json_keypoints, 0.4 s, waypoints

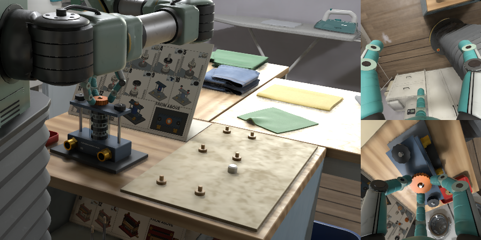R 518 -137 1022, 0 0 -100, -15 99 0, 36, tips 0 -27 146, 23 15 147, -21 12 146. L 360 276 1176, 0 0 -100, 0 -100 0, 142, tips 0 82 147, 71 -41 147, -71 -41 147. Base. Camera -762 -519 1429, 94 12 -33, 15 -99 7
{"right": {"points": [518.1, -137.4, 1141.5, 522.0, -165.3, 1021.5, 513.4, -109.5, 1021.5], "thumb": [0.0, -27.3, 145.8], "index": [23.1, 15.1, 146.5], "middle": [-20.6, 11.8, 146.3]}, "left": {"points": [360.4, 275.9, 1295.6, 360.2, 194.7, 1175.7, 360.1, 356.8, 1175.5], "thumb": [0.0, 82.0, 146.6], "index": [71.1, -41.0, 146.5], "middle": [-71.1, -41.0, 146.5]}, "base": [0.0, 0.0, 0.000]}

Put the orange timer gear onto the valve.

{"right": {"points": [517.4, -137.2, 1137.5, 520.2, -157.5, 1017.5, 513.8, -116.6, 1017.5], "thumb": [-1.0, -12.3, 139.9], "index": [8.9, 3.0, 139.6], "middle": [-7.5, 2.9, 140.1]}, "left": {"points": [360.3, 276.0, 1295.7, 360.1, 194.7, 1175.8, 360.0, 356.8, 1175.5]}, "base": [0.2, -0.1, 0.000]}
